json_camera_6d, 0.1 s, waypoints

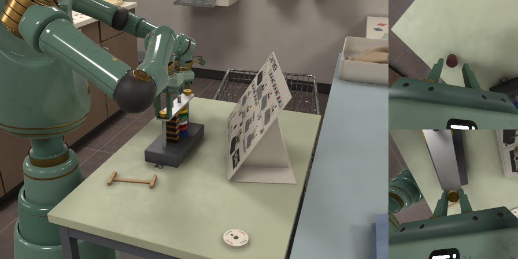R -90 -49 1232, 0 90 44, 94 16 -32, 26. L -41 -121 1636, 0 90 44, 36 41 -84, 46. Base. Camera 662, 0 -90 -44
{"right": {"position": [-0.090, -0.049, 1.232], "rotation": [0.355, -0.415, 0.838, 0.935, 0.158, -0.317], "gripper": 0.026}, "left": {"position": [-0.041, -0.121, 1.636], "rotation": [0.934, -0.155, 0.321, 0.357, 0.414, -0.838], "gripper": 0.046}, "base": [0.000, 0.000, 0.000]}

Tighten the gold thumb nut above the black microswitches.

{"right": {"position": [-0.091, -0.049, 1.233], "rotation": [0.346, -0.416, 0.841, 0.938, 0.154, -0.309], "gripper": 0.000}, "left": {"position": [-0.041, -0.121, 1.636], "rotation": [0.938, -0.152, 0.313, 0.348, 0.415, -0.841], "gripper": 0.046}, "base": [0.000, 0.000, 0.000]}
